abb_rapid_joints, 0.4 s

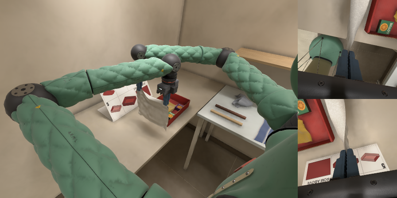R joints 97 36 -88 103 96 -94 -122, 761 -79 257, 0 1 -100, -18 98 1, 2. L joints 98 19 -87 117 -81 92 108, 566 -114 258, -1 -1 -100, 17 -99 0, 2. Torso joints 624. Base. Camera 150 326 701, 64 -50 -58, -60 -80 3
T_ROB_R: MoveAbsJ [96.8,35.5,-87.9,103.4,96.2,-94.0,-121.9], vmax, fine, tool0;
T_ROB_R: g_MoveTo 2.0;
T_ROB_L: MoveAbsJ [98.0,19.5,-86.5,117.0,-80.7,91.7,107.7], vmax, fine, tool0;
T_ROB_L: g_MoveTo 2.0;
Set_torso [623.9];
Set_base [0.0,0.0,0.0];

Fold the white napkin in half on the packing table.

T_ROB_R: MoveAbsJ [96.8,35.4,-87.9,103.3,96.2,-94.0,-121.9], vmax, fine, tool0;
T_ROB_R: g_MoveTo 1.2;
T_ROB_L: MoveAbsJ [98.0,19.7,-86.6,117.2,-80.7,91.7,107.7], vmax, fine, tool0;
T_ROB_L: g_MoveTo 2.5;
